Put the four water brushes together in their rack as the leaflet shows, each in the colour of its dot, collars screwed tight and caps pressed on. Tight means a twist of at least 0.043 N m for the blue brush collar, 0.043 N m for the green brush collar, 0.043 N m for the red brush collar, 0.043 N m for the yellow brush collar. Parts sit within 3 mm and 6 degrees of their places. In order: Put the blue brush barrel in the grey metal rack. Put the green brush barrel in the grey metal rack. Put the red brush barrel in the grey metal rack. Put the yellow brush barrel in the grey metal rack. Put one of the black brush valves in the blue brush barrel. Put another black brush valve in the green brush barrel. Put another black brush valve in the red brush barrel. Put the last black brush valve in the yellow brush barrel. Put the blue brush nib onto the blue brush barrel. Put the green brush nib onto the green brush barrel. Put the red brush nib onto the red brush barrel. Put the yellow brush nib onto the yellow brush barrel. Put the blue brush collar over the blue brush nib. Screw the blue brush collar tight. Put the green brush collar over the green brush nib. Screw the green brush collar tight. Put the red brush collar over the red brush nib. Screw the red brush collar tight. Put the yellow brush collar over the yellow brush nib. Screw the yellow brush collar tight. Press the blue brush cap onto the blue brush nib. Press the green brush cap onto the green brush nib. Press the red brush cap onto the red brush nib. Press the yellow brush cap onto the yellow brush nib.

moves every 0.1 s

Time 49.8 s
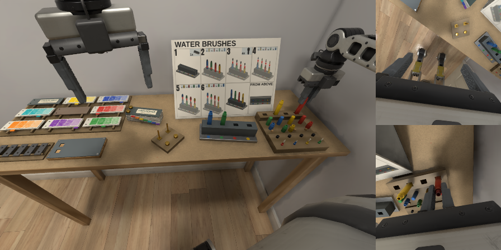C545 R610589370500600500600500506015e609533298 L465541314500600500591500541110e411506269

R496466499500501500500
R490459497
R478460493499502500500
R465466489499503500500
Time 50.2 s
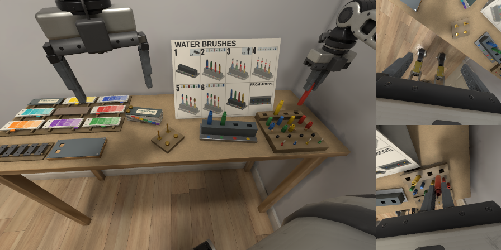C545 R605573369500600500600500504015e609531298 L465541314500600500591500541110e411506269

R455477486500503500500
R450488484
R448497483499502501500
R447504483499503501500
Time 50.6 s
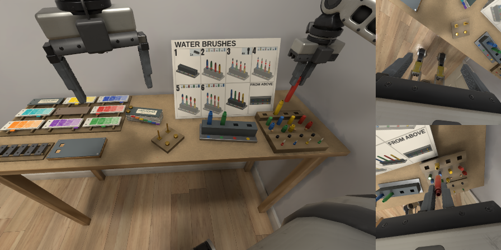C545 R585566362501600501600499501015e609531297 L465541314500600500591500541110e411506270

R447509483
R447511484500502501500
R447514484499503501500e491503513
R449517484e489502514
